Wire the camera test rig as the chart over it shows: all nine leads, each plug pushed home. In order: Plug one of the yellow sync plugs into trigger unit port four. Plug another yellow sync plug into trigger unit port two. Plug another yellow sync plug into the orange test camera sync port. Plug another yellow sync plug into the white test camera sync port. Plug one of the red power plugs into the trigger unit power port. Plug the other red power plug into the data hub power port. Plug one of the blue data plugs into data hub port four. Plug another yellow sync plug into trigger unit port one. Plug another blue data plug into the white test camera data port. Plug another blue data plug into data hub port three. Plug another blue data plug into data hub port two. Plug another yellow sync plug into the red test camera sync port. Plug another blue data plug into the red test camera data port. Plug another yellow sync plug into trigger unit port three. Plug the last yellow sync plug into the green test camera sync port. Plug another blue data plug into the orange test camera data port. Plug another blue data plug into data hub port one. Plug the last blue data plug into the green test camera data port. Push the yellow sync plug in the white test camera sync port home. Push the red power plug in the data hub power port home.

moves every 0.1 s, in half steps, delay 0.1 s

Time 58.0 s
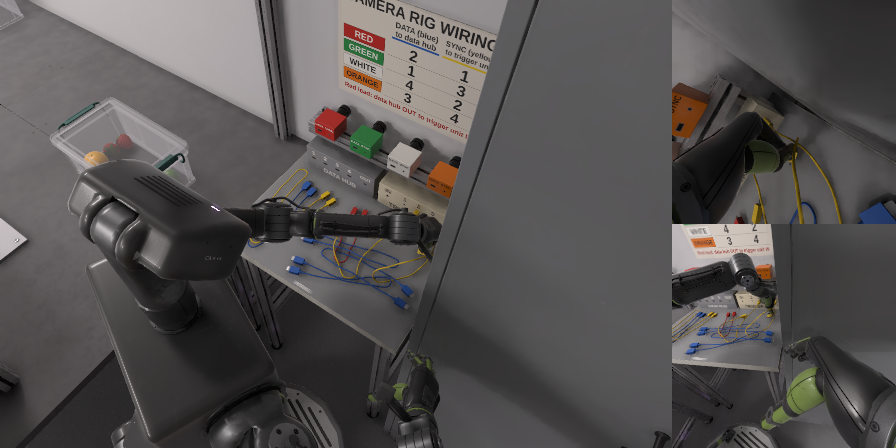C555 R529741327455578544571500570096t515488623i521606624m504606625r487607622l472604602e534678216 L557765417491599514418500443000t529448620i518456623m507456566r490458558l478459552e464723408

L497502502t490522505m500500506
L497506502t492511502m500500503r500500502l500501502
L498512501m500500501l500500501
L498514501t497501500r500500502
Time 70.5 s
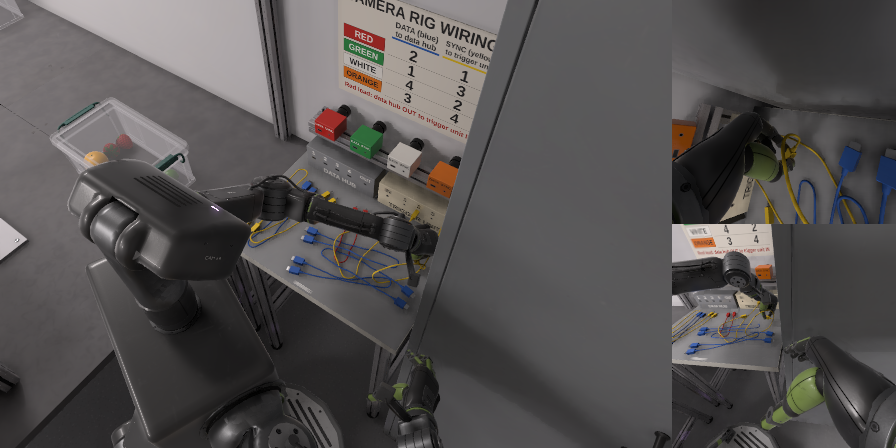C555 R529741327456578544571500570096t515488623i521606624m504606625r487607622l472604602e534678216 L551764410485595526404492473000t515464624i516441625m507457574r490460566l479461559e463714418

Lt503477490i504524489m500500497r500500497
L497496500t503477490i503525488m500500497r500500497l501499498
L497496500t505478491m500500497l501500498
Lm500500497r500500497l500500498
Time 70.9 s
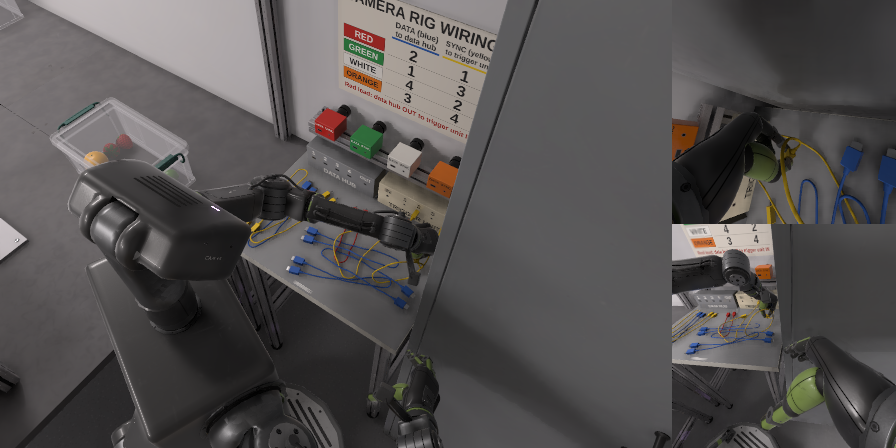C555 R529741327455578544571500570096t515488623i521606624m504606625r487607622l472604602e534678216 L551764411485595526404492473000t513462623i517442625m507457570r490460562l479461556e463714419

Lt506477491i503524489m500500497r500500497l500500498
hold
Lt507477490m500500497r500499497l500499498
L500486503500506500500
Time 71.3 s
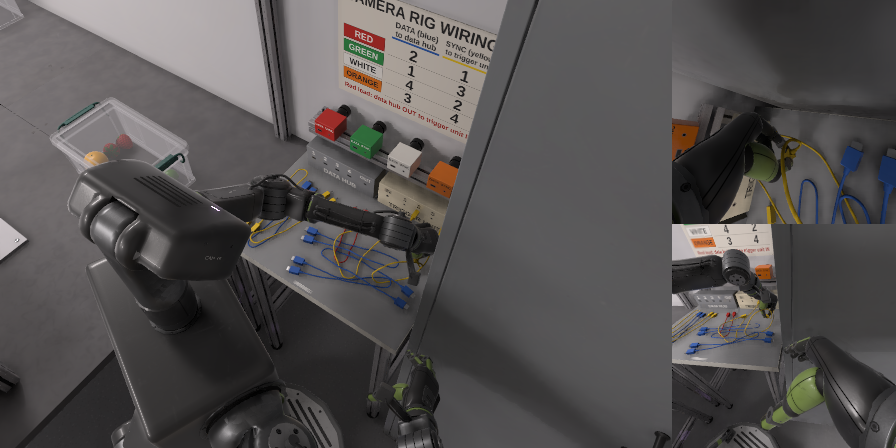C555 R529741327456578544571500570096t515488623i521606624m504606625r487607622l472604602e534678216 L551763411485595526404492473000t513463624i516442625m507457567r490460559l479460553e463714419

L501472504502514499500
L501464509500522497500t506476490m500499498r500499499l500499499
L501462512500530497500
L503454518502534496500
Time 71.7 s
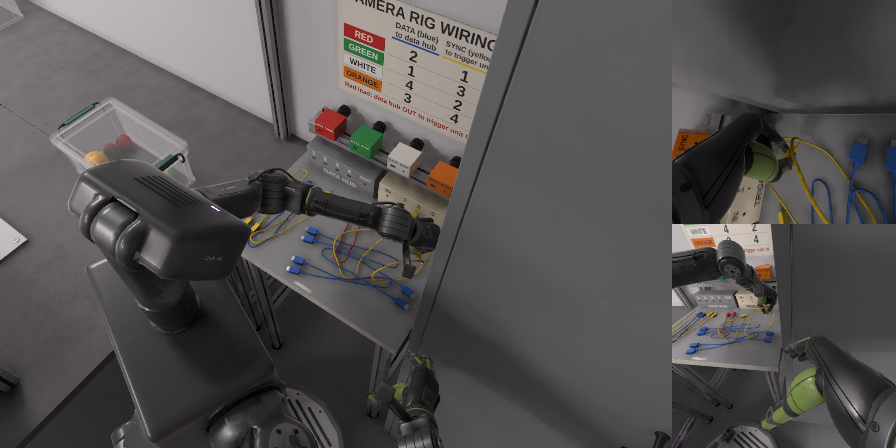C555 R529741327456578544571500570096t515488623i521606624m504606625r487607622l472604602e534678216 L552759411488595528402493482000t515463624i516442625m507456564r490459557l479459552e462712421

L505444521502536496500m500499499r499499499l500499499
L505442521500536497500
L506440523500534497500e487460531
L506440525499534496500r500498500
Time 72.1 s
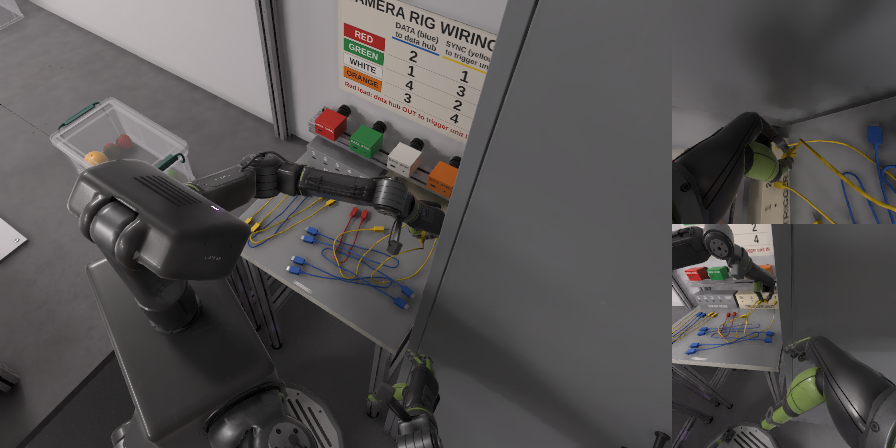C555 R529741327455578544571500570096t515488623i521606624m504606625r487607622l472604602e534678216 L554747416499595531401495512000t515463624i516442625m507455563r490458556l478458551e459706428

L506440525499536496500
L507442527500536497500
L508444529500534497500
L512460531499532496500
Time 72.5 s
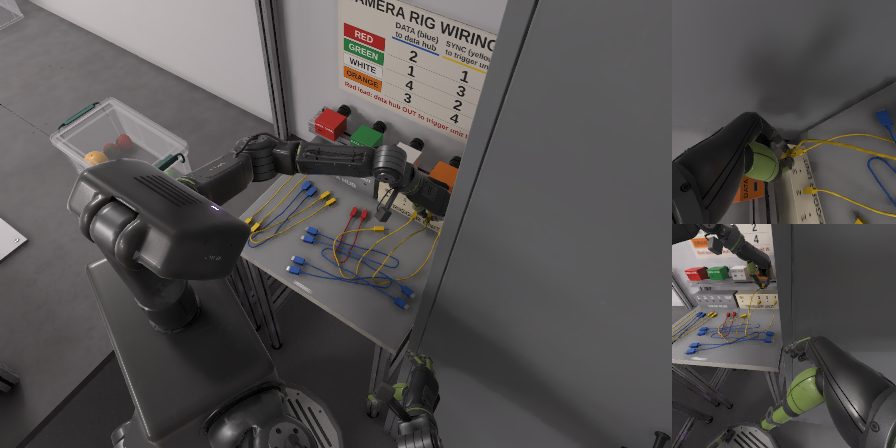C555 R529741327456578544571500570096t515488623i521606624m504606625r487607622l472604602e534678216 L556734422510595530408498538000t515463624i516442625m507455563r490457556l478458551e457698433

L516478533499530496500
L512492528499522498500
L509498520499514498500
L504500509500508497500
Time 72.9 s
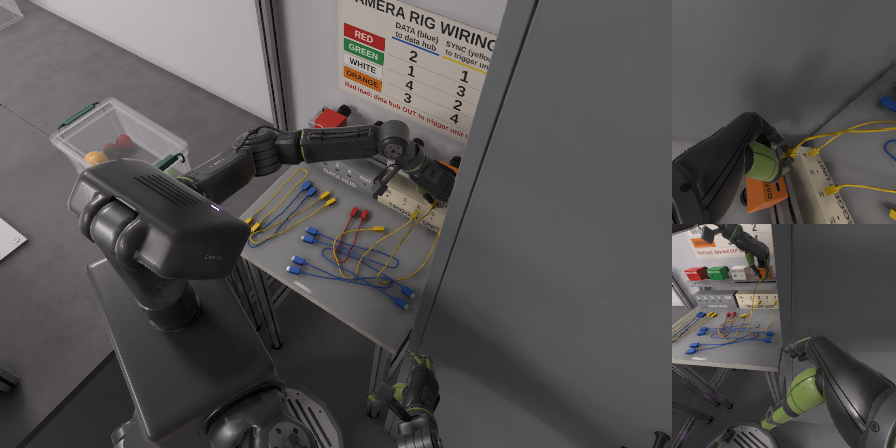C555 R529741327456578544571500570096t515488623i521606624m504606625r487607622l472604602e534678216 L560730428517595527417500555000t515463624i516442625m507455563r490457556l478458551e458694434

L501498502
L497498500
hold
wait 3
L500496500503500498500
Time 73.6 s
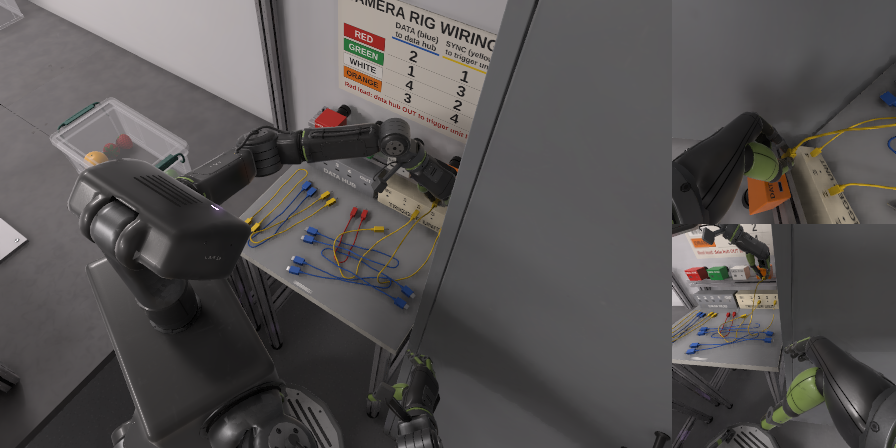C555 R529741327456578544571500570096t515488623i521606624m504606625r487607622l472604602e534678216 L561730429519594527418501557000t515463624i516442625m507455563r490457556l478458551e459694434

L504494502507498495500
L505494507
L504496509502500499500
L504496509
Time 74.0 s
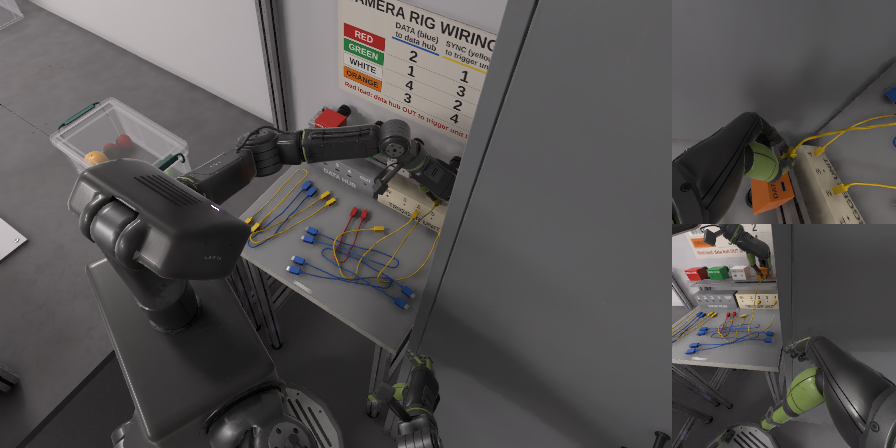C555 R529741327456578544571500570096t515488623i521606624m504606625r487607622l472604602e534678216 L562730430521593529417501556000t515463624i516442625m507455563r490457556l478458551e459694434

L503498508
L503498508
L503496508
L502496506
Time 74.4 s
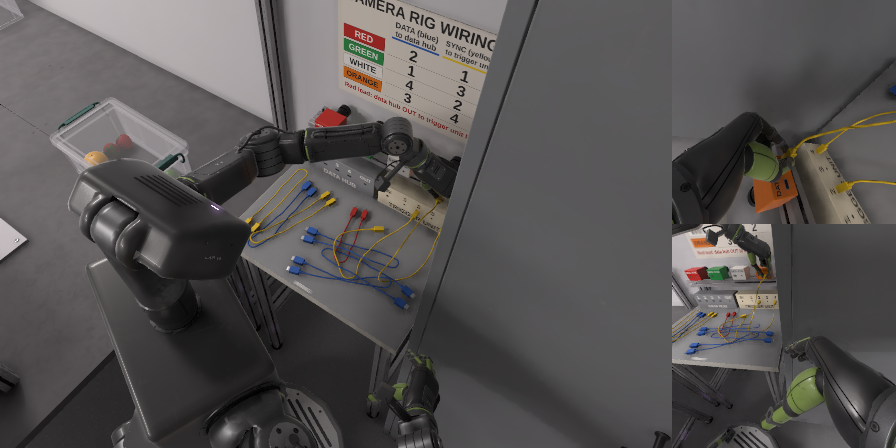C555 R529741327456578544571500570096t515488623i521606624m504606625r487607622l472604602e534678216 L563730431521593530418500557000t515463624i516442625m507455563r490457556l478458551e460693433

hold
hold
L500500510503508498500t504473487i505526487
L500502517505516497500t505470486i506528486
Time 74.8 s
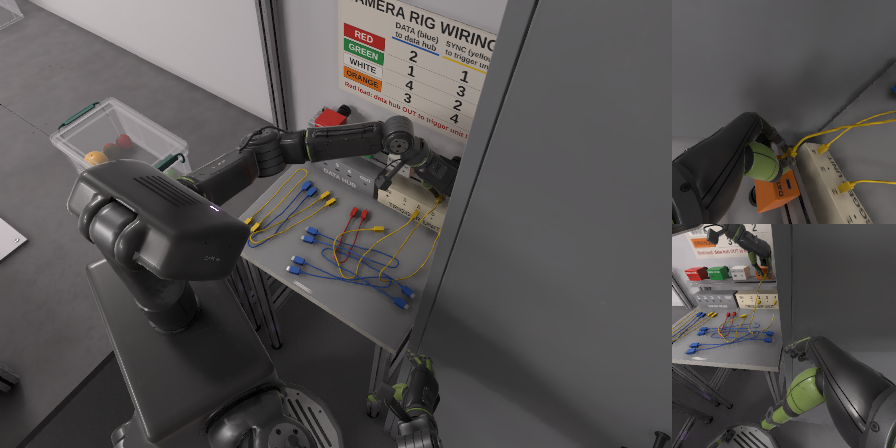C555 R529741327456578544571500570096t515488623i521606624m504606625r487607622l472604602e534678216 L564729432521593529418501557000t516463624i516442625m507455563r490457556l478458551e461693433

L502502523503514498500t504470485i506529485
L503502525502512499500t503470486
L505502528502508499500
L506502530502506499500
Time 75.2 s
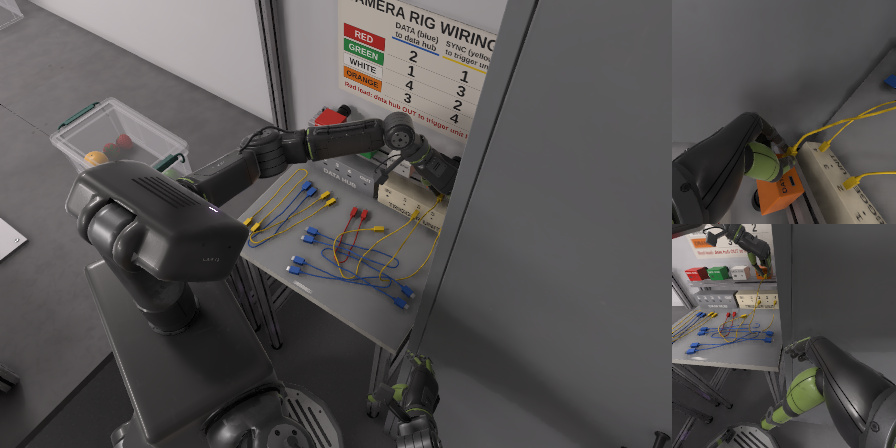C555 R528741327456578544571500570096t515488623i521606624m504606625r487607622l472604602e534678216 L564730434525593529424500564000t518462624i516442625m507455563r490457556l478458551e462693432

L503502525
Lt499471486
hold
L501504519502496499500
L499502506502488499500t497472486
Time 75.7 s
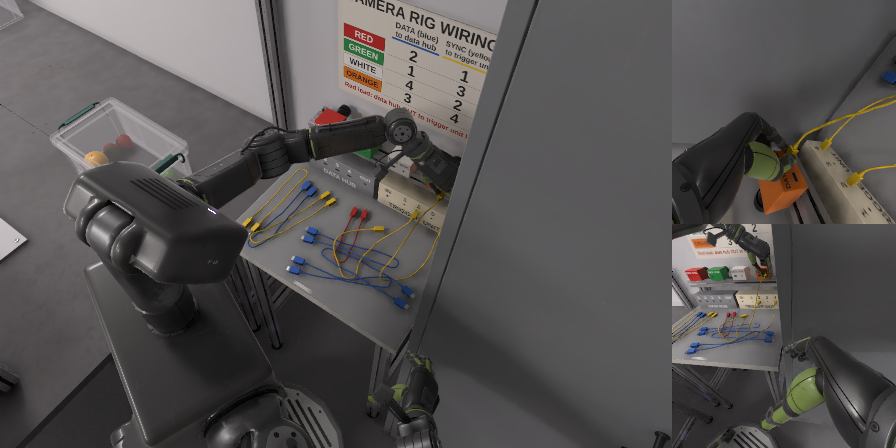C555 R528741326456578545571500570096t515488623i521606624m504606625r487607622l472604602e534678216 L565729435526593527427501568000t520462624i516442625m507455563r490457556l478458551e463693431

L497502495502482499500
L497500495500486500500
L497500500500494500500
L497500500
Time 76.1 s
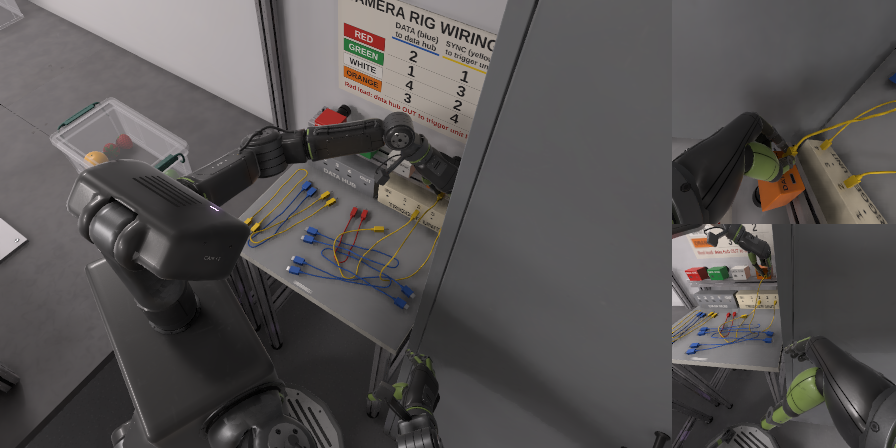C555 R529741327455578544571500571096t515488623i521606624m504606625r487607622l472604602e534678217 L565730435524592530421501562000t517462624i516442625m507455563r490457556l478458551e462693432

hold
Lt500478490i505524489
Lt500492497i502508497
Lt500501500i500499500
Lt500503500i499497500
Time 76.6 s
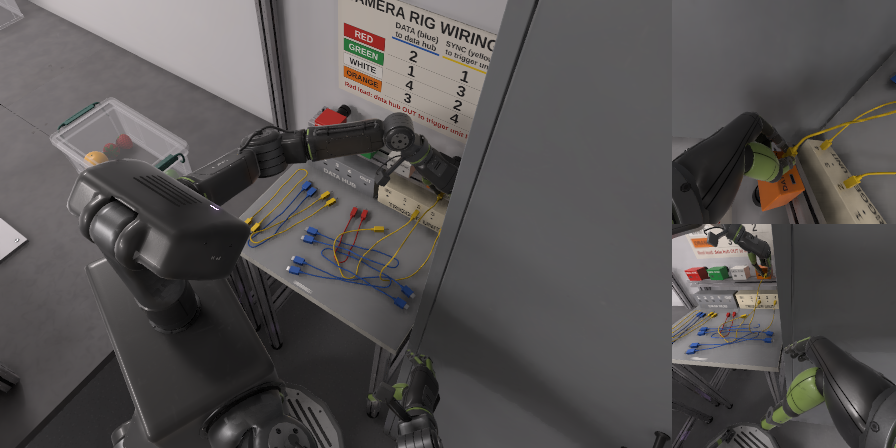C555 R529741327456578544571500570096t515488623i521606624m504606625r487607622l472604602e534678216 L565730434524592530421501561000t517463624i516442625m507455563r490457556l478458551e461693432

Lt500504500i499495500
Lt499506500i499494500m500502503r500502503l500502503
Li500496500m500501504r500501503l500501503
Lt498503500i500499500m499501507r500501505l501502506
